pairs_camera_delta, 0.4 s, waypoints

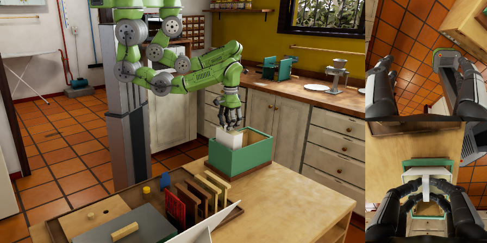R 209 19 1248, 3 94 34, -57 -26 78, 7, tips 18 -12 146, 18 12 145, -18 12 145, -18 -12 146. L 295 -184 1686, 1 93 38, -40 35 -85, 126, tips 18 74 147, 18 -74 147, -18 -74 147, -18 74 147. Base. Camera 725, -1 -93 -38

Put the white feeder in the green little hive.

R: position x=+0 y=+9 z=+4 rotation rx=+0.0 ry=+0.1 rz=-0.1 grip=-7 thumb thumb_x=+0 thumb_y=+22 thumb_z=-11 index index_x=+0 index_y=-31 index_z=-18 middle middle_x=+0 middle_y=-32 middle_z=-19 ring ring_x=+0 ring_y=+33 ring_z=-21 | L: position x=+0 y=+0 z=+0 | base forward=+0 left=+0 turn_left=+0.0
